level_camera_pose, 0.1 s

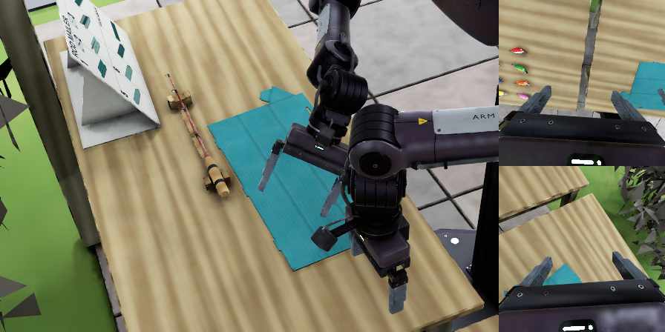R -30 1030 955, -47 78 -41, -88 -41 23, 110. L 89 977 729, 0 100 0, -37 0 93, 110. Base. Camera 1246, -8 70 71, 99 11 0
R492758489453578459412459523110 L522744432500600500463500593110 B500500500

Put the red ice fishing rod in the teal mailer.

R490762484455574449416446495110
